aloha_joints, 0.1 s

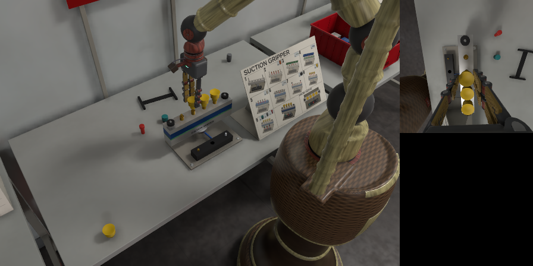R joints -22 3 32 99 3 45 118, 497 204 218, 0 4 -100, 99 -13 0, 37. Torso joints 284. Base. Camera -195 831 1018, 50 -48 -72, -70 -72 -1
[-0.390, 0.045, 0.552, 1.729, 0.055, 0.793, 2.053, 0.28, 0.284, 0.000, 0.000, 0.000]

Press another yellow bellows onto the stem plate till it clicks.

[-0.390, 0.052, 0.559, 1.730, 0.055, 0.780, 2.053, 0.18, 0.284, 0.000, 0.000, 0.000]
